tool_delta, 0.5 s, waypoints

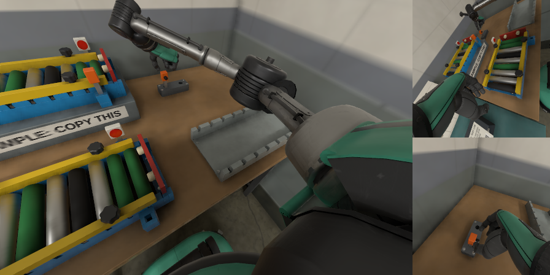R -133 272 555, -21 91 36, 85 -1 52, 17, tips 15 25 124, 16 70 125, 6 43 73, -10 40 65, -21 39 59. L -458 181 -79, 0 100 0, -23 0 -97, 24, tips 15 -27 124, 21 -66 125, 4 -66 125, -13 -67 122, -28 -69 110. Base. Head -32 42. Camera 1246, 7 77 64, 100 -9 0

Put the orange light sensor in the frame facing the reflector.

R499501535498500500506t499496501i499504501m500500501r500500501l500500501 Lt500500500i500499501m500500500l500500500
